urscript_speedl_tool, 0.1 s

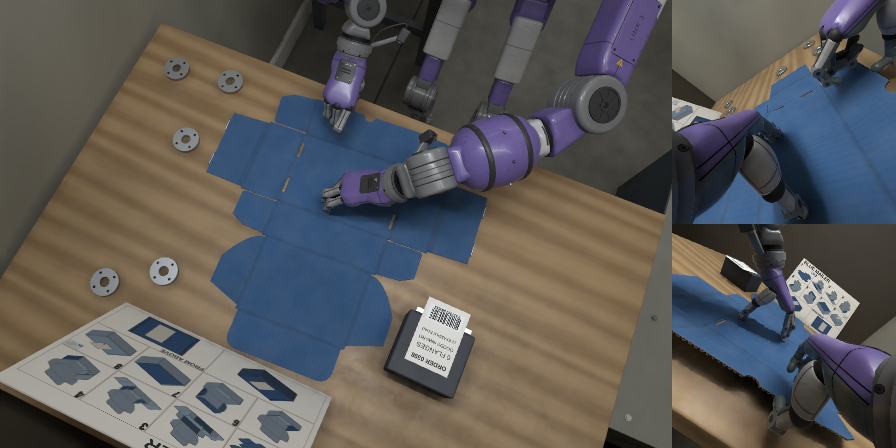R 10 964 512, -7 98 -20, -34 -21 -92, 25, tips 18 19 106, 16 75 108, 6 44 74, -10 40 66. L 37 977 348, -3 100 -1, 99 3 -10, 96, tips 16 10 123, 21 -106 124, 4 -106 125, -12 -107 122. Base. Camera 1792, -1 96 29, 100 1 0

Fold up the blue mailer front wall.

speedl(in_tool([0.000, 0.016, -0.023, 0.00, 0.00, 0.00]), a=5) # right
rq_move(195) # right
set_thumb([0.000, 0.000, 0.000]) # right
set_index([0.000, 0.000, 0.000]) # right
set_middle([0.000, 0.000, 0.000]) # right
set_ring([0.000, 0.000, 0.000]) # right
speedl(in_tool([0.000, 0.000, 0.000, 0.00, 0.00, 0.00]), a=5) # left
rq_move(25) # left
set_thumb([0.000, 0.000, 0.000]) # left
set_index([0.000, 0.000, 0.000]) # left
set_middle([0.000, 0.000, 0.000]) # left
set_ring([0.000, 0.000, 0.000]) # left
set_base([0.000, 0.000, 0.00])
